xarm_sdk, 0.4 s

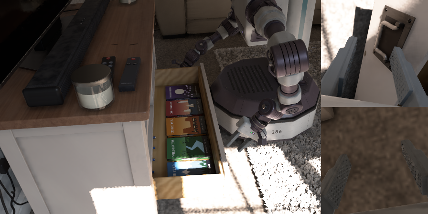R 474 -353 49, 57 -1 -82, -1 -100 0, 75. L 251 460 211, 58 -2 -81, 81 -3 58, 49. Camera 474 1398 1092, 5 -82 -57, -100 0 -8
right.set_servo_cartesian([474.2, -352.8, 49.2, 179.9, -34.8, -0.4])
right.set_gripper_position(617)
left.set_servo_cartesian([250.7, 460.4, 210.7, 144.4, -0.2, 88.0])
left.set_gripper_position(397)

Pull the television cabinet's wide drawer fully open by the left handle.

right.set_servo_cartesian([474.3, -352.9, 49.4, 180.0, -34.8, -0.4])
left.set_servo_cartesian([201.7, 457.4, 267.5, 144.2, 0.0, 77.4])
left.set_gripper_position(577)
